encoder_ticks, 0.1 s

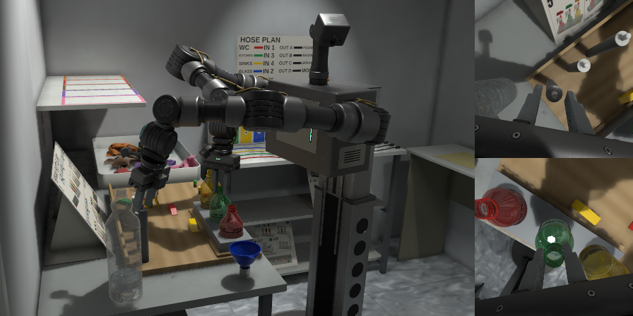R joints 114 5 -111 123 -61 6 -6, 399 -43 163, 6 4 -100, 54 -84 0, 27. L joints 102 2 -107 50 -65 24 82, 692 37 197, 14 -28 -95, -89 -46 0, 35. Torso joints 741. Base. Camera 1110 1188 695, -51 -81 -29, -85 53 2
3347,2102,785,3453,1355,2117,1985,27,3206,2066,826,2615,1303,2317,2982,35,741,0,0,2048

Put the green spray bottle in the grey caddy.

3347,2103,785,3453,1355,2117,1985,21,3206,2066,825,2614,1303,2317,2982,35,741,0,0,2048
